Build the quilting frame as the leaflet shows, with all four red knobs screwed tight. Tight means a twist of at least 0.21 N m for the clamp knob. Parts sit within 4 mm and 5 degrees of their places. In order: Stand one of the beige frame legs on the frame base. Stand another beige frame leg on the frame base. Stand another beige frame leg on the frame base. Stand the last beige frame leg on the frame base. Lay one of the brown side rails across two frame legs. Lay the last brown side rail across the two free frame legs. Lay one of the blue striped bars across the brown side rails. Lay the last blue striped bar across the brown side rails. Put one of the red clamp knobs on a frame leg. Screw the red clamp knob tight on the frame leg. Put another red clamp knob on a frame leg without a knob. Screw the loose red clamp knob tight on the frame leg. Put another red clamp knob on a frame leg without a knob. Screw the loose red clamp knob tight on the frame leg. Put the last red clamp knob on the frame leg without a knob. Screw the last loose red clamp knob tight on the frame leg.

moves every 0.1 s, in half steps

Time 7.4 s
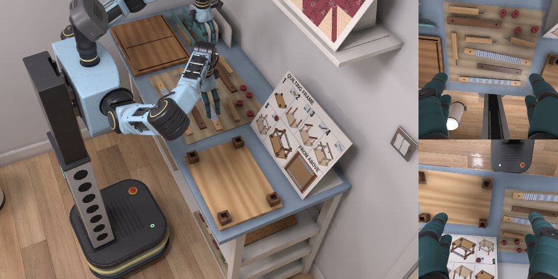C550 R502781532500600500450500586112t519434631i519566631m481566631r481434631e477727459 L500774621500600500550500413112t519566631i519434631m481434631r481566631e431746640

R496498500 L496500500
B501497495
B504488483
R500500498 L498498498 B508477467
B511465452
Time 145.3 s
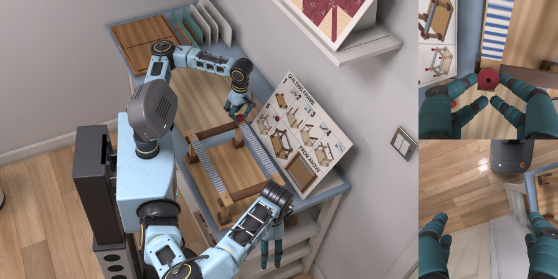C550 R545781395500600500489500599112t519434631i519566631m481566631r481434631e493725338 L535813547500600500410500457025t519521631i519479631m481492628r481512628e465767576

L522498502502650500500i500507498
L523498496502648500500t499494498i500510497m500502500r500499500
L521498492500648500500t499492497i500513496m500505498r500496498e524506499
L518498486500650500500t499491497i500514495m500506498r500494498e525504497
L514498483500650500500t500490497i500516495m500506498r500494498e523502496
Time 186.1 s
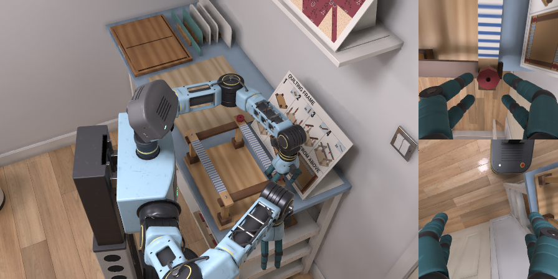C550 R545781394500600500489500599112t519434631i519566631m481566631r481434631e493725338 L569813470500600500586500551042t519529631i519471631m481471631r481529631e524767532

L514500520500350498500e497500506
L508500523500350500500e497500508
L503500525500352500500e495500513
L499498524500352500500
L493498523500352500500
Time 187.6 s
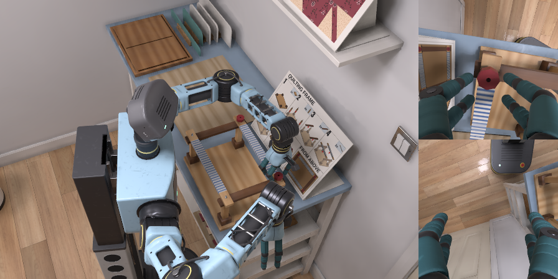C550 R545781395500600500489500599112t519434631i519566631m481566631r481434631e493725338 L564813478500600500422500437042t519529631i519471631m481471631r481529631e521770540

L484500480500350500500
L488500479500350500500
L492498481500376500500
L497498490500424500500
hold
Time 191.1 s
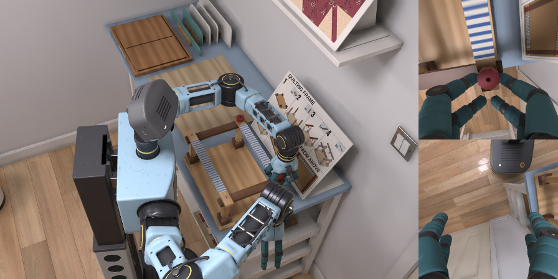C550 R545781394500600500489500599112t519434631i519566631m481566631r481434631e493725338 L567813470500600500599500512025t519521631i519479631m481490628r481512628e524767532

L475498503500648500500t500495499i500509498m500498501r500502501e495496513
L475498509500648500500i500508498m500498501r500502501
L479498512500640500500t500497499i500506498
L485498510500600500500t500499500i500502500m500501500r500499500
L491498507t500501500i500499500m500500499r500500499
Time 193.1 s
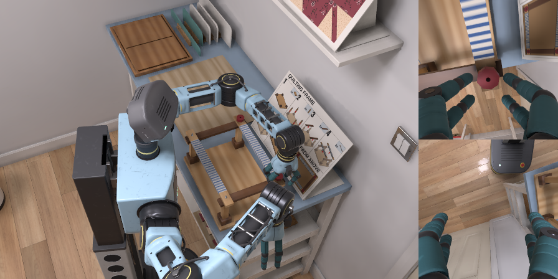C550 R545781394500600500489500599112t519434631i519566631m481566631r481434631e493726338 L568813470500600500595500532042t519529631i519471631m481472631r481529631e524767532

L519498514498350500500e500498500
L514498518498352500500
L512498521500352498500
L506500523500352500500
L501500524500352500500
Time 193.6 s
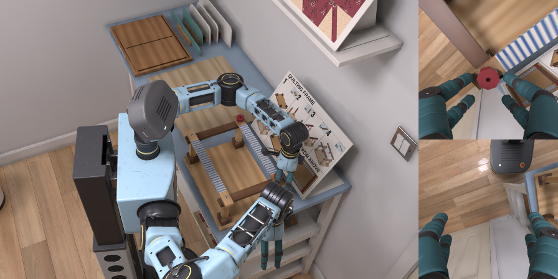C550 R545781394500600500489500599112t519434631i519566631m481566631r481434631e493726338 L571813473500600500516500599042t519529631i519471631m481472631r481529631e524767533

L497500526500352500500
L491500525500352500500e492500519
L487498523500350500500
L482498520500350500500
L478500516498352500500
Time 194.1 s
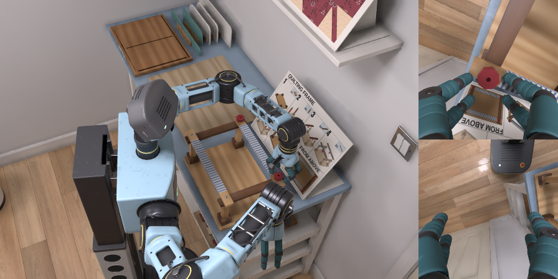C550 R545781395500600500489500599112t519434631i519566631m481566631r481434631e493725338 L570813478500600500420500560042t519529631i519471631m481472631r481529631e522768537

L477500512498352500500
L475500505500352500500e493506513
L474498501500350500500e495502510
L474498495500352500500e497498506
L477500491498352500500
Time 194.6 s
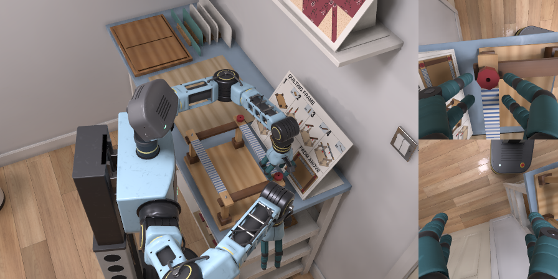C550 R545781395500600500489500599112t519434631i519566631m481566631r481434631e493725338 L565813478501600500409501458042t519529631i519471631m481472631r481529631e521769540

L479500488498352500500
L482498484498350500500
L486498480500350502500
L492498479500358502500e508504483
L496500485500400500500e508498485
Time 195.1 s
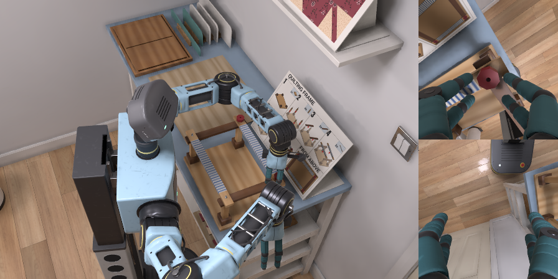C550 R545781395500600500489500599112t519434631i519566631m481566631r481434631e493725338 L562813475500600500484500401042t519529631i519471631m481472631r481529631e521771539

L497500494500446500500
hold
hold
hold
hold
L498500500t500495500i500510500m500504500r500490500
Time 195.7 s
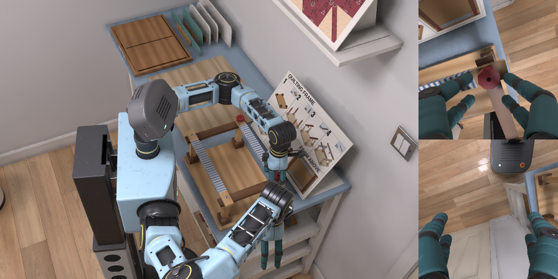C550 R545781395500600500489500599112t519434631i519566631m481566631r481434631e493725338 L562813474500600500507500400042t519529631i519471631m481472631r481529631e522771538

L498500500500498498500
Lt500495500i500506500m500504500r500495500
L498500502500508500500t500495500i500504500m500504500r500496500
L499500508500548500500t500495500i500499500m500504500
L500500516500596500500m500504500
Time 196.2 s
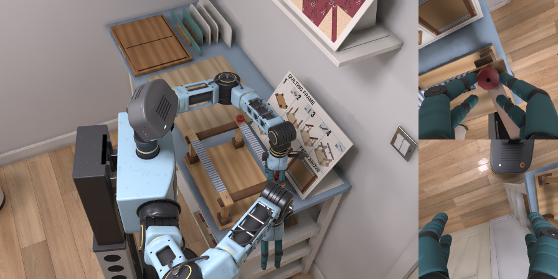C550 R545781395500600500489500599112t519434631i519566631m481566631r481434631e493725338 L562813474500600500494500400028t519521631i519477631m481478631r481520631e522771538

L504498523500630500500t500499500i500501500m500500501
L508498523500644500500t499489496i500519494m500515495r500484494e495494511
L512498521500648500500t499480491i500533485m500528487r500471485e497488508
L514500516500650500500t499478490i500535483m500530485r500470484
L519498512500650500500t500482492i500528487m500515492r500486492
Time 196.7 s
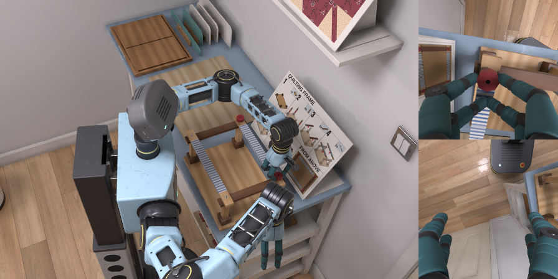C550 R545781394500600500489500599112t519434631i519566631m481566631r481434631e493725338 L565813478500600500411500455024t518519630i519479631m481493626r481504625e521769540

L519498508500650500500t500486495i500523491m500506498r500495498
L522498502500650500500t500489496i500520493m500502499r500498500
L520498498500650498500t500490497i500517494m500500501r500500501e510492483
L519498492500650498500t500491498i500515495m500499501r500501501e510492481
L517498488500648498500t500492498i500514496m500498501r500502501e508490483
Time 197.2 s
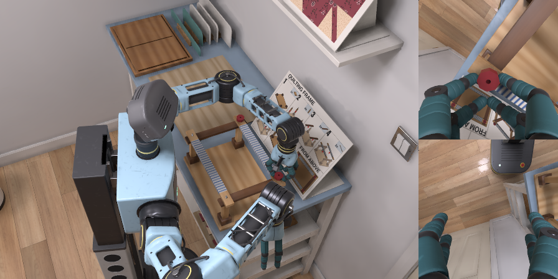C550 R545781395500600500489500599112t519434631i519566631m481566631r481434631e493725338 L569813478500600500419500558026t519521631i519479631m481491627r481506627e522769538

L514498483500648500500t500492498i500513496m500498501r500503501e511494477
L510498481500650500500t500493498i500511497m500496501r500504501e511494477
L504498478500650500500t500494498i500510497m500495501r500505501e511494477
L498498478500650500500i500509497r500504501
L494498477500650500500t500493498i500511497m500499500r500501501
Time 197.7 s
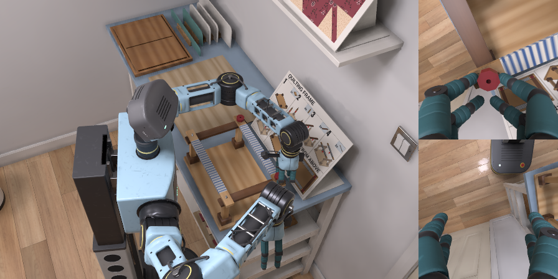C550 R545781395500600500489500599112t519434631i519566631m481566631r481434631e493725338 L571813474500600500514500599026t519521631i519479631m481486629r481511628e524767534

L490498479500650498500t500490497i499515495m500505498r500495498
L484498480500650498500t500487495i499520492m500510496r500490496
L480498484500648498500e502492496
L477498487500648500500t500486496i499520493
L477498493500648500500t499487496i499519493m500503499r500497499
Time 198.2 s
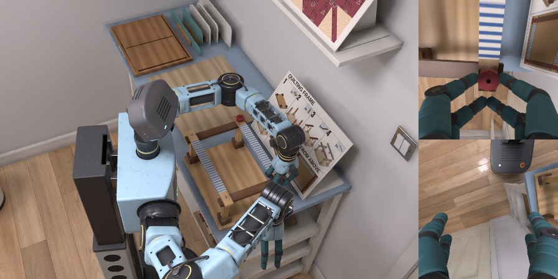C550 R545781395500600500489500599112t519434631i519566631m481566631r481434631e493726338 L568813470500600500594500534025t519521631i519479631m481492626r481505626e524767532

L476498497500650500500t499488497i499518494m500502500r500498500
L474498503502650500500t499489497i500517494m500501500r500499500
L475498507502650500500t500490497i499515495m500500501r500501500e495496513
L477498510500642500500t500493498i500511497m500499500r500501500
L485498508500600500500t500498499i500504499m500500499
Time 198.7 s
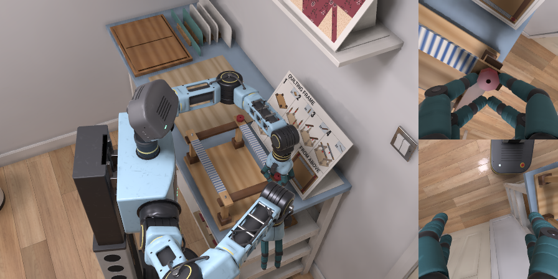C550 R545781395500600500489500599112t519434631i519566631m481566631r481434631e493725338 L564813471500600500575500434026t519521631i519478631m481491627r481506627e523767535

L489498507500554500500t500501500i500499500m500499500
Lt500503500i500497500m500497500r500502500
Lt500505500i500495500m500495501r500505501
Lt500509500i500491500m500486503r500517503
Lt500507500i500494500m500485503r500518504
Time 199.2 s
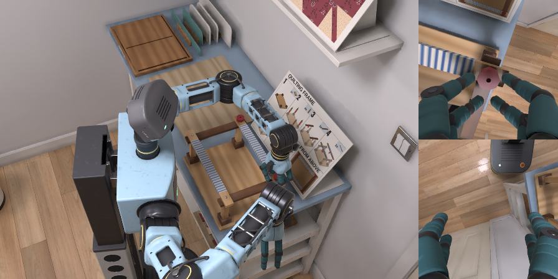C550 R545781394500600500489500599112t519434631i519566631m481566631r481434631e493725338 L563813471500600500564500423037t519527631i519474631m481486628r481511628e523767536

Lt500503500i500497500m500487503r500516503
Lm500491502r500510502
Lt500499500m500495501r500506501
L500498500500492500500
L504498496500452500500
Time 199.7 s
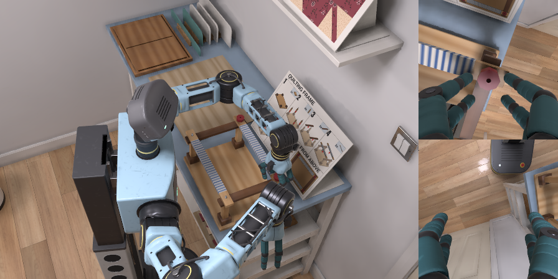C550 R545781395500600500489500599112t519434631i519566631m481566631r481434631e493725338 L563813471500600500567500425043t519530631i519470631m481472631r481528631e523767536

L511498491500406500500m500499500
L517500492498370500500r500501500e508498483
L521500494498356498500
L520498498500352498500
L520498502500350500500
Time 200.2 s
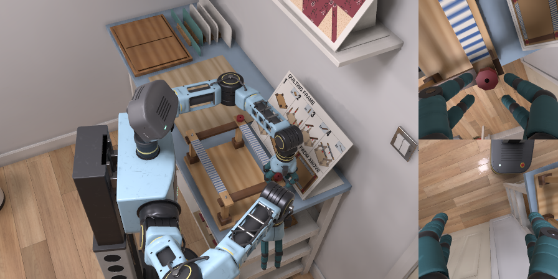C550 R545781395500600500489500599112t519434631i519566631m481566631r481434631e493726338 L567813470500600500600500510043t519530631i519470631m481471631r481529631e524767533

L519498508500350500500
L519500514498350500500e500498500
L514500518500352500500
L512500521500352500500
L505498525500352500500
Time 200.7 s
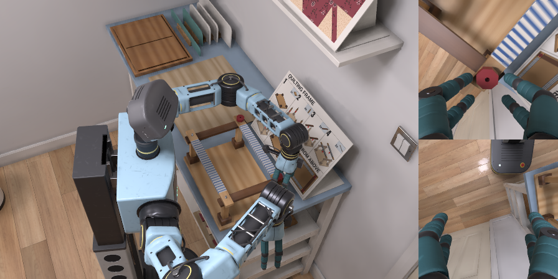C550 R545781395500600500489500599112t519434631i519566631m481566631r481434631e493725338 L571813472500600500538500593043t519530631i519470631m481471631r481529631e524767532

L501498524500352498500
L495498526500352500500e494502515
L491500523498352500500e492502519
L487500523498350500500e489502523
L482500520498350500500e489504523
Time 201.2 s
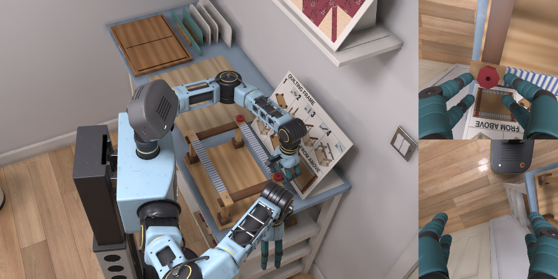C550 R545781395500600500489500599112t519434631i519566631m481566631r481434631e493725338 L570813477501600500436501576043t519530631i519470631m481471631r481529631e523768536

L478500516500350500500
L477498512500352500500
L475498505500352500500
L476498501498352500500
L474500497498352500500e497502506
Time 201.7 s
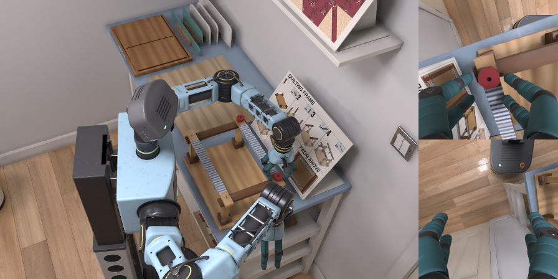C550 R545781395500600500489500599112t519434631i519566631m481566631r481434631e493725338 L566813479501600500402501479043t519530631i519470631m481471631r481529631e521769540

L477500491498350500500
L479498488500350502500
L482498484500350502500
L486500480500352500500
L490500479500360500500e505502489
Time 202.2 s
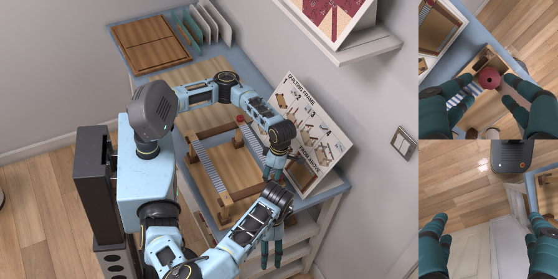C550 R545781395500600500489500599112t519434631i519566631m481566631r481434631e493725338 L562813475500600500473500404043t519530631i519470631m481471631r481529631e521771539

L494500485500400500500
L497498494498446500500
hold
hold
hold
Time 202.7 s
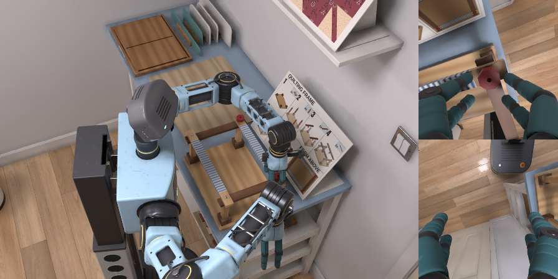C550 R545781395500600500489500599112t519434631i519566631m481566631r481434631e493725338 L562813474500600500507500400043t519530631i519470631m481471631r481529631e522770538

L498500496500480500500t500494500i500506500m500505500r500495500
L497502492502464500500t500490500i500511500
L497502492502464500500t500495500i500505500m500505500r500495500
L496500498500488500500t500495500i500505500m500505500r500495500
L497500508500542500500t500497500i500501500m500505500r500495500
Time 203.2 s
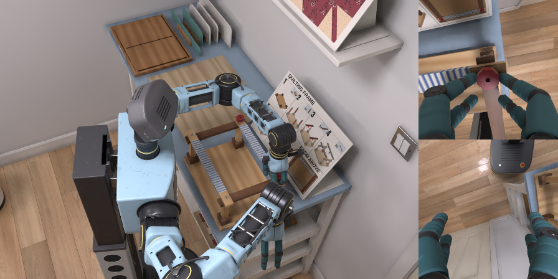C550 R545781394500600500489500599112t519434631i519566631m481566631r481434631e493725338 L562813473500600500522500402028t519522631i519477631m481477631r481523631e522771537

L498498518500596500500t500499500i500502500m500501500r500499500
L502500522500632500500t500488496i500520493m500518494r500482494
L503500525500648500500t500478490i500535482m500532484r500468484e492490517
L510500521500650500500t500476488i500537480m500532482r500468482
L514498520500652500500t500481492i500530485m500514492r500485492
